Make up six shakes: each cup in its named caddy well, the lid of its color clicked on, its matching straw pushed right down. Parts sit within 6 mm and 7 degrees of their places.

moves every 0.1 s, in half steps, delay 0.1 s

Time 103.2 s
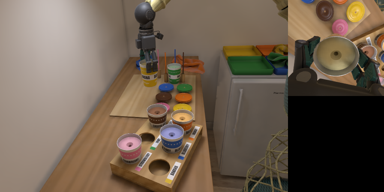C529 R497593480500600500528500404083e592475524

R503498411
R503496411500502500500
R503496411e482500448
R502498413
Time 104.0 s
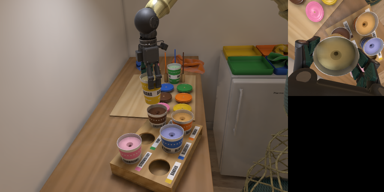C529 R499593439500600500527500404083e584474495

R503496414e486508449
R503496414
R503496414
R503496411499502502500
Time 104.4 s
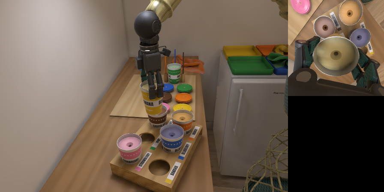C529 R499593420500600500527500404083e581476483

R503496411
R503496411
R502498413e489522446
R501500417e488524450
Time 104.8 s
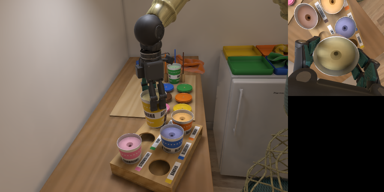C529 R499593400500600500526500403083e579479469

R502502423498500499500e490522451
R502504436e486524466
R502508446e479530484
R503512460e481526488
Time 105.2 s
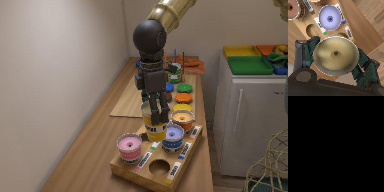C529 R500594384500600500526500403083e576485461

R501516473e482524497
R502514484e482522507
R502510494e486518512
R500504500e493508509
